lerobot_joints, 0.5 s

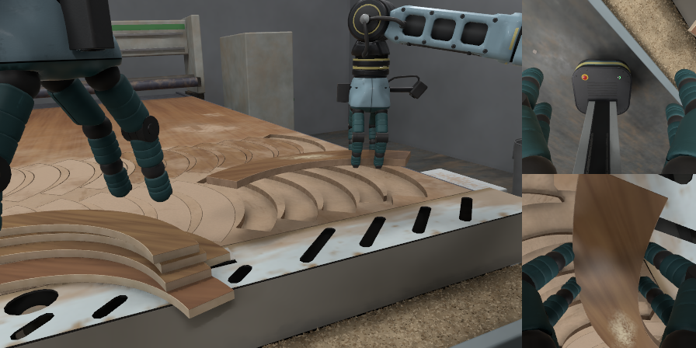R joints 83 93 -72 83 -91 99 65, 382 -593 901, 3 1 -100, -25 97 0, 54, tips 19 -34 130, 19 36 131, -19 35 131, -19 -34 131. L joints 100 0 -73 66 -87 109 -22, 475 -48 993, 0 0 -100, 0 -100 0, 112, tips 19 66 131, 19 -66 131, -19 -66 131, -19 66 131. Torso joints 569. Camera 280 110 1079, 38 -88 -29, -92 -38 -4
{"right_j1.pos": 82.9, "right_j2.pos": 92.9, "right_j3.pos": -71.5, "right_j4.pos": 82.6, "right_j5.pos": -90.5, "right_j6.pos": 99.5, "right_j7.pos": 65.3, "right_grip.pos": 48, "right_thumb_x.pos": 19.0, "right_thumb_y.pos": -34.1, "right_thumb_z.pos": 130.1, "right_index_x.pos": 18.6, "right_index_y.pos": 35.9, "right_index_z.pos": 131.1, "right_middle_x.pos": -18.6, "right_middle_y.pos": 35.0, "right_middle_z.pos": 131.1, "right_ring_x.pos": -18.6, "right_ring_y.pos": -33.7, "right_ring_z.pos": 130.9, "left_j1.pos": 100.1, "left_j2.pos": -0.1, "left_j3.pos": -73.3, "left_j4.pos": 65.8, "left_j5.pos": -87.4, "left_j6.pos": 109.2, "left_j7.pos": -22.2, "left_grip.pos": 100, "left_thumb_x.pos": 18.6, "left_thumb_y.pos": 66.1, "left_thumb_z.pos": 131.0, "left_index_x.pos": 18.6, "left_index_y.pos": -66.1, "left_index_z.pos": 131.0, "left_middle_x.pos": -18.6, "left_middle_y.pos": -66.1, "left_middle_z.pos": 131.0, "left_ring_x.pos": -18.6, "left_ring_y.pos": 66.2, "left_ring_z.pos": 131.0, "t1.pos": 569.0}

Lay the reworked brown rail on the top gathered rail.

{"right_j1.pos": 86.6, "right_j2.pos": 75.2, "right_j3.pos": -73.9, "right_j4.pos": 83.9, "right_j5.pos": -92.4, "right_j6.pos": 100.3, "right_j7.pos": 100.0, "right_grip.pos": 35, "right_thumb_x.pos": 18.0, "right_thumb_y.pos": -4.1, "right_thumb_z.pos": 121.1, "right_index_x.pos": 19.6, "right_index_y.pos": -12.1, "right_index_z.pos": 110.1, "right_middle_x.pos": -17.6, "right_middle_y.pos": -12.0, "right_middle_z.pos": 110.1, "right_ring_x.pos": -17.6, "right_ring_y.pos": 11.3, "right_ring_z.pos": 110.9, "left_j1.pos": 99.6, "left_j2.pos": 0.1, "left_j3.pos": -73.3, "left_j4.pos": 66.4, "left_j5.pos": -87.6, "left_j6.pos": 109.0, "left_j7.pos": -21.9, "left_grip.pos": 100, "left_thumb_x.pos": 18.6, "left_thumb_y.pos": 66.1, "left_thumb_z.pos": 131.0, "left_index_x.pos": 18.6, "left_index_y.pos": -66.1, "left_index_z.pos": 131.0, "left_middle_x.pos": -18.6, "left_middle_y.pos": -66.1, "left_middle_z.pos": 131.0, "left_ring_x.pos": -18.6, "left_ring_y.pos": 66.2, "left_ring_z.pos": 131.0, "t1.pos": 572.4}
